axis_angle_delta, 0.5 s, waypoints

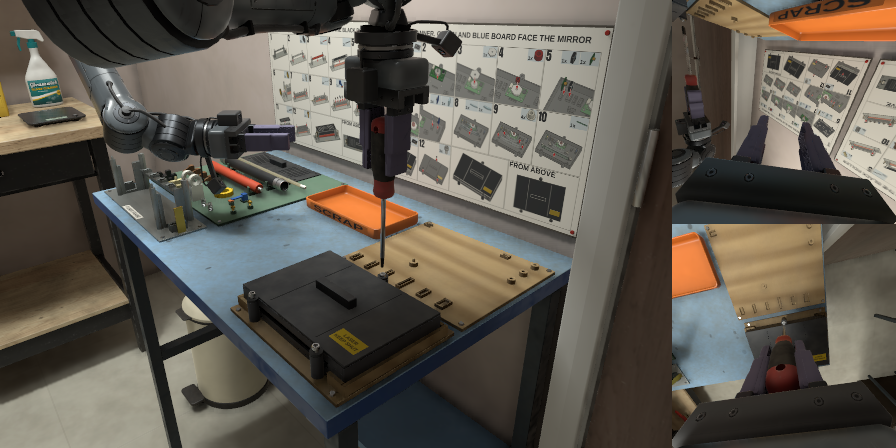R 269 -245 197, 0 0 -100, -2 -100 0, 32. L 317 54 162, 70 -71 0, 71 70 0, 44. Base. Camera -147 -679 385, 56 72 -41, 78 -62 -3

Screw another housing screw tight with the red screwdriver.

right position: -1.0 0.0 1.2; rotation: 0.00 -0.01 1.00 54.6; gripper: 0.0
left position: 0.0 0.0 0.0
